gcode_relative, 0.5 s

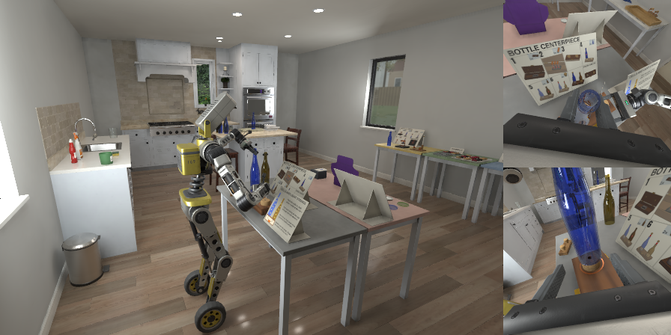R 399 -16 160, 23 93 -29, 97 -24 1, 85. L 431 84 383, 59 -49 -64, -64 -77 0, 29. Base. Camera -366 -1578 777, 40 88 -26, 91 -42 0

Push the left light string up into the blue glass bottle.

T2 G91 G1 X-0.1 Y0.5 Z-10.1 A0.0 B0.0 C0.0 S1.3
